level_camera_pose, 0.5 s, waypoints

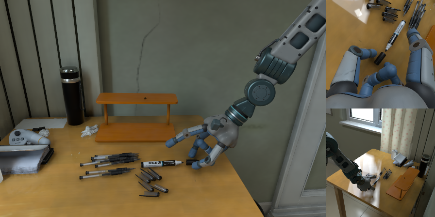R 108 399 567, -59 81 -3, -7 -1 100, 34, tips 0 -27 157, 93 0 158, 0 27 157, 24 0 99. Camera 422, 1 39 92, 100 -3 0
R527600392441581497493499600034t500500500i500500500m500500500r500500500

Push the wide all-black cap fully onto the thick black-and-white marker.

R529600392442581498496500600034t500501500
